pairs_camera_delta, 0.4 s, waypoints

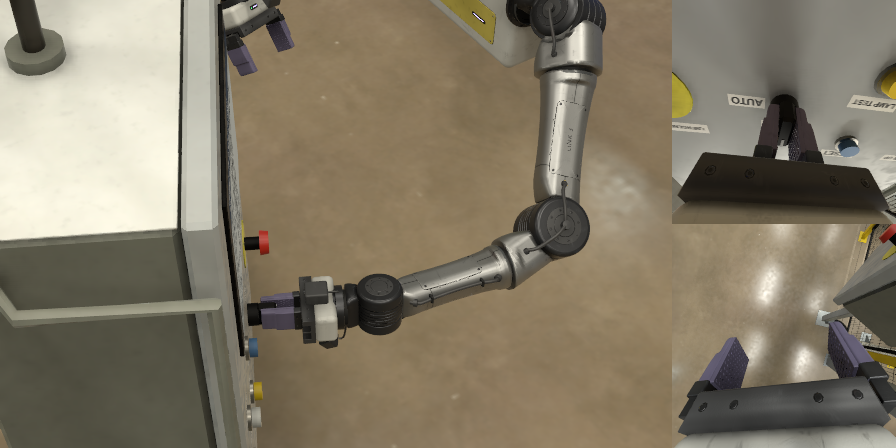R -124 -298 1975, 42 86 30, -59 50 -63, 94. L -105 138 1747, -100 7 -5, 8 69 -72, 15. Camera 2689, -1 -68 -73

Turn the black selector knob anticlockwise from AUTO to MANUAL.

R: position x=+0 y=+0 z=+1 | L: position x=+0 y=+0 z=+3 rotation rx=+2.6 ry=-0.2 rz=+0.2 grip=+12
